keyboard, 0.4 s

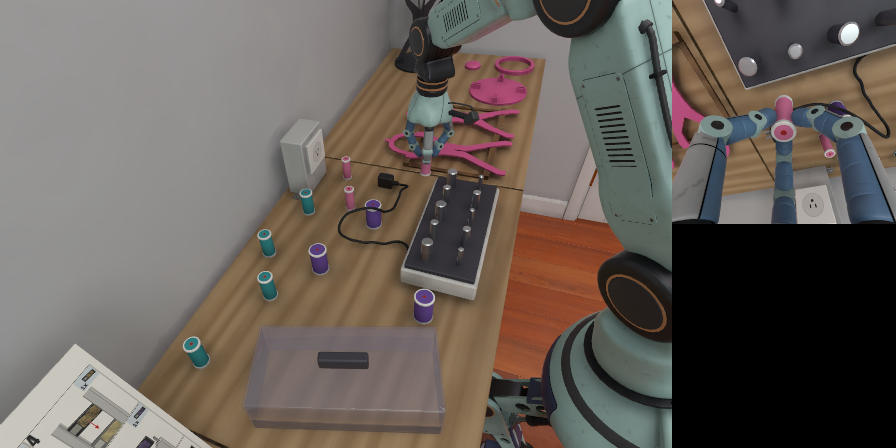R 149 558 788, -1 100 1, -94 0 -35, 17, tips 0 -17 146, 14 9 146, -14 8 145. Base. Camera 716, -6 69 72, 100 9 0

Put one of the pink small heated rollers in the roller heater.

> d82 r22 s15 e2 x15
